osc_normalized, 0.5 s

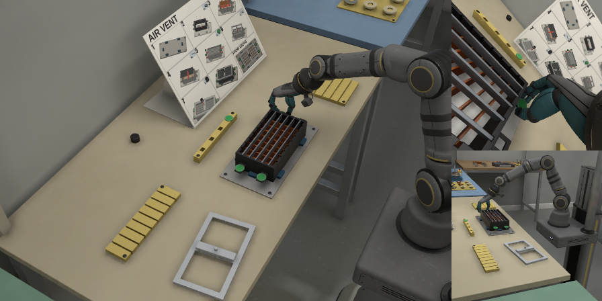R 535 -147 900, -1 0 -100, 100 0 -1, 18, tips 13 24 104, 21 54 105, 6 55 105. Base. Camera 75 924 1922, 36 -60 -71, -86 -50 -2

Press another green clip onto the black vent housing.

[-0.002, 0.005, -0.001, 0.000, 0.000, 0.000, 0.89, -0.007, -0.058, 0.015, 0.008, 0.040, 0.012, 0.001, 0.027, 0.009, 0.000, 0.000, 0.000]
